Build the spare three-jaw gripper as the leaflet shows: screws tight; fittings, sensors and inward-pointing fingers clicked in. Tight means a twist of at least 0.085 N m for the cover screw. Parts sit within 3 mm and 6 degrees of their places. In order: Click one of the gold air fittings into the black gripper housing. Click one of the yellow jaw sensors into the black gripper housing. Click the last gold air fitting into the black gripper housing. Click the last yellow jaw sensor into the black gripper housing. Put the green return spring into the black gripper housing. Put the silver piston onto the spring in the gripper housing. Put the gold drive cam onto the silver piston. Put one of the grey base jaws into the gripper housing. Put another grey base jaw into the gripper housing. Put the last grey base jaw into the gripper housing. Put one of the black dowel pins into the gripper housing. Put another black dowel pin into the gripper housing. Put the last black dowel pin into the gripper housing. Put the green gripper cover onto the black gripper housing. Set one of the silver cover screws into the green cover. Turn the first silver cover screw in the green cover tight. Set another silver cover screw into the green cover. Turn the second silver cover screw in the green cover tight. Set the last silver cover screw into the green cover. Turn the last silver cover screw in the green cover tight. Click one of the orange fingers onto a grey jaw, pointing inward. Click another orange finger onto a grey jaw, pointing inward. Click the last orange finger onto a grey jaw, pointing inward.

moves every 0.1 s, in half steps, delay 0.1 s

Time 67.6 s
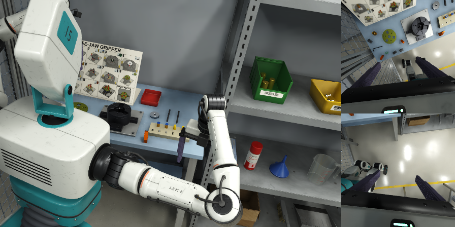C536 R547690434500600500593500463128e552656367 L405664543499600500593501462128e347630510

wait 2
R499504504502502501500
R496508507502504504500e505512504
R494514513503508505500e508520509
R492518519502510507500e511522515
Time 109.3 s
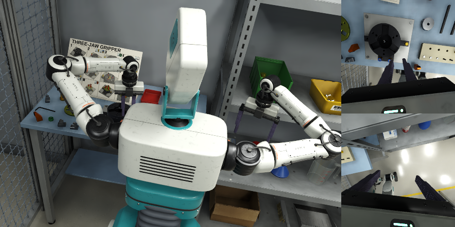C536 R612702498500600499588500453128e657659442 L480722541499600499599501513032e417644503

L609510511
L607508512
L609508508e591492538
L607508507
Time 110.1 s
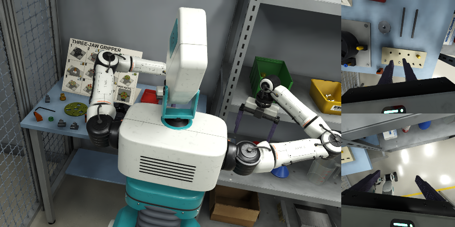C536 R612702498500600499588500453128e656659442 L527725545499600499599501513032e459645519

L600514509
L579522506e578518498
L543530505
L515528504
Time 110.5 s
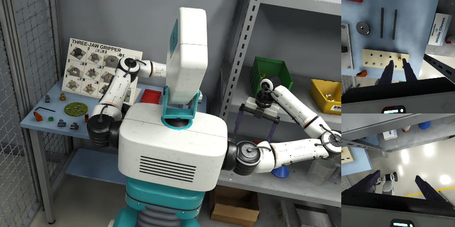C536 R612702498500600499588500453128e657659442 L543730546499600499599501513032e476649519

hold
hold
L497500500
hold
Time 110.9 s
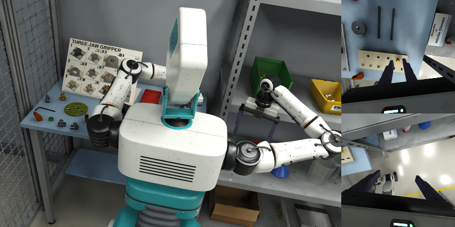C536 R612702498500600499588500453128e657659442 L544732546499600500599501513032e476650519

hold
hold
L498514499
L497528497
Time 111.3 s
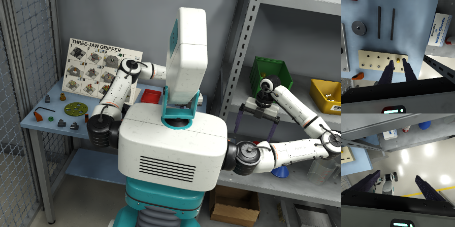C536 R612702498500600499588500453128e657659442 L543733546500600500599500513032e475651520

L497534497
L498528499
L501518498
L500508500
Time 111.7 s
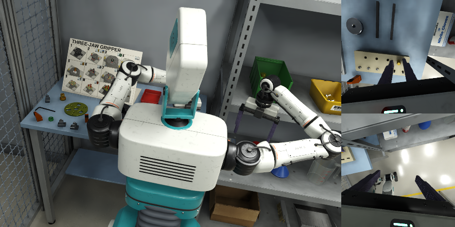C536 R612702498500600499588500453128e657659442 L543739546499600500599501513032e475654520

hold
hold
L502500501500500500468
hold
hold
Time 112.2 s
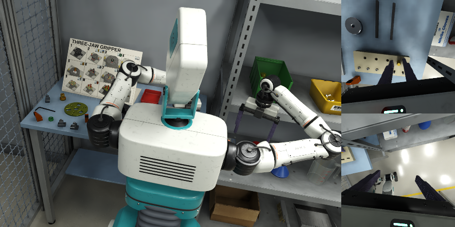C536 R612702498500600499588500453128e657659442 L543739546499600500599501513032e476654520

hold
hold
L498500499
hold
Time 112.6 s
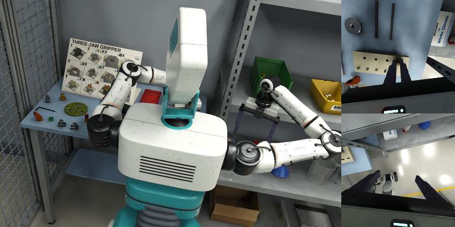C536 R612702498500600499588500453128e657659442 L543739546500600500599500513012e475654520

hold
L498482499
L497462500
L487444502500492500500
L471440507500482500500
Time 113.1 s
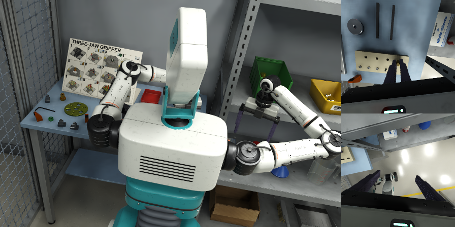C536 R612702498500600499588500453128e657659442 L543734546499600500599501514012e474650520

L443452509500476500500
L417468511500476500500e427468496
L403478515499474502500e417474493
L402482517497474500500e417482490
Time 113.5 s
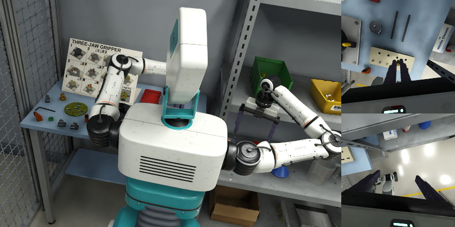C536 R612702498500600499588500453128e657659442 L529724548500600501595500531012e459643519

L403484515497474500500
L403482515499474502500
L401480515500474503500
L398480516500474503500
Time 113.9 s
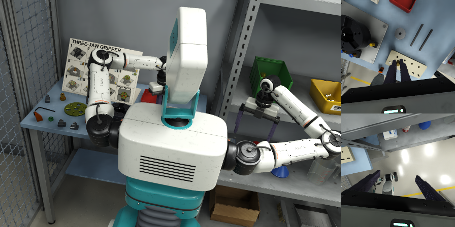C536 R612702498500600499588500453128e657659442 L507720552500600500587500549012e441641515

L398480516500474500500
L398480516500474500500e432494466
L396482514499474502500e439494464
L399482514499474502500
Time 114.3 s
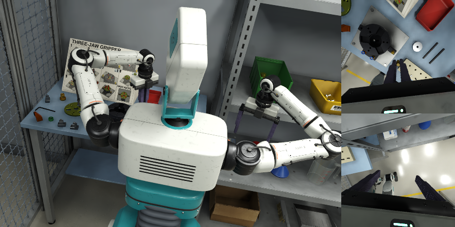C536 R612702498500600499588500453128e657660442 L485716555500600500575500566012e425640507

L401486518499472502500
L399492520499472502500
L398496519500474500500
L398498519502474501500e459508468
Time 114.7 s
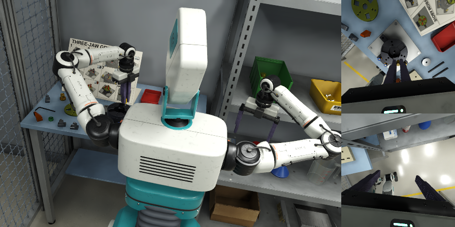C536 R612702498500600499588500453128e657660442 L463713559500600499560501580012e414643501

L398500516500474503500
L405504514499476502500
L434528510500478500500
L468552504502482501500
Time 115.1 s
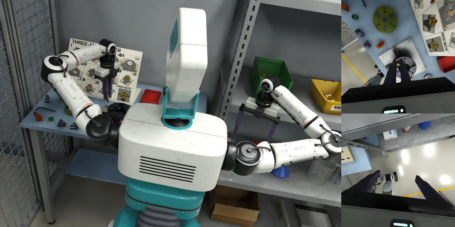C536 R612702498500600499588500453128e657660442 L442714562501600499544501590012e407646496

L490562502500490503500
L498560499
L501550498
L503538500e500506503
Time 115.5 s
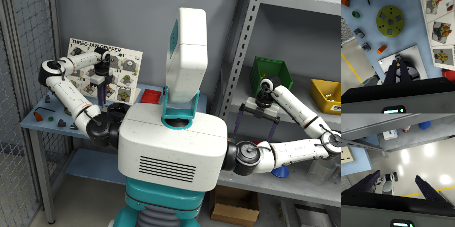C536 R612702498500600499588500453128e657660442 L440727562499600499538501592012e406651497

L503520500
hold
hold
L500500500
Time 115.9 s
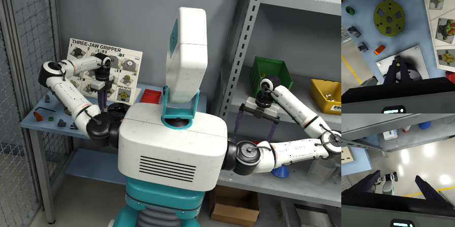C536 R612702498500600499588500453128e657659442 L440731562500600499538501592012e407651497

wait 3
L501502498
L502504501
L500504500
L500504500
L500504500
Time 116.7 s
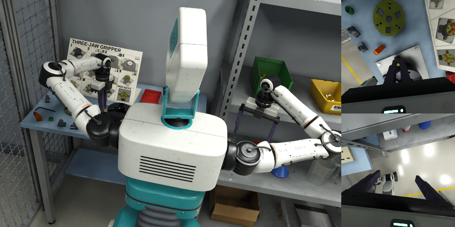C536 R612702498500600499588500453128e657659442 L440732562500600499538501592012e407651497

L502506501
L502506501
L500508500
L500510500
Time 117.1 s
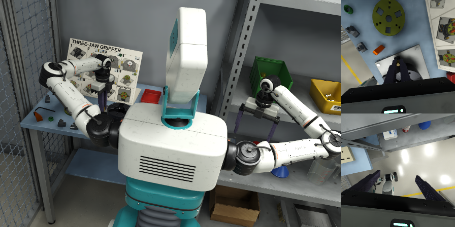C536 R612702498500600499588500453128e657659442 L440733562500600499538501592012e407651497

L500510500
L500508500
L501508498
L501510498e496512499
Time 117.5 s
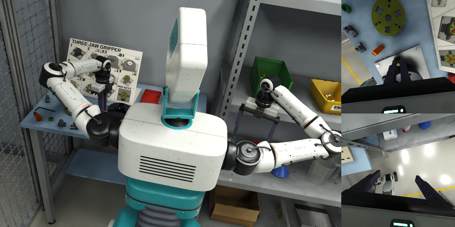C536 R612702498500600499588500453128e657659442 L440735562500600499538501592012e407652498

L501510498e494516498
L501510498
hold
hold
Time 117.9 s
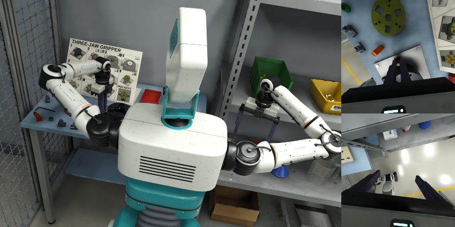C536 R612702497500600499588500453128e657659442 L440736562499600500538501592012e406654497

L502504501
L502500501
L502498501
hold
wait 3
